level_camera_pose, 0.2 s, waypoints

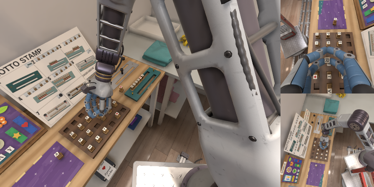R -183 482 274, -30 82 -48, -85 0 52, 0, tips 18 -5 145, 18 5 145, -18 12 147, -18 -12 146. Base. Head 2 52. Camera 578, 0 79 61, 100 0 0
R454621318470582452415500552000t500500500i500500500m500500500r500500500 B500500500 E500500

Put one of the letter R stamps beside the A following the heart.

R461620330470582452415500553000t500513493i500479488m500475488r500524488 E501500
